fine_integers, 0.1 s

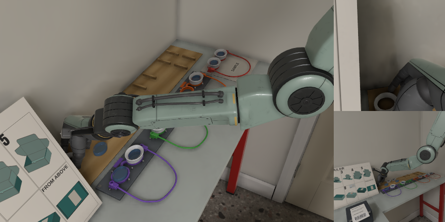R 704 214 776, 25 34 -91, 82 -57 1, 34, tips 20 19 149, 20 93 150, 8 52 89, -13 48 80. Base. Camera 218 587 1428, 36 -66 -66, -88 -47 0
70381,21360,77625,-25600,-13400,-5727,3394,1987,1936,14880,1970,9254,15014,798,5226,8926,-1343,4840,8021,0,0,0

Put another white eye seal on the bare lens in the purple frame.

70420,21356,77431,-25608,-13400,-5727,3367,1991,1924,14879,1970,9260,15011,798,5223,8905,-1343,4822,7982,-5,0,1
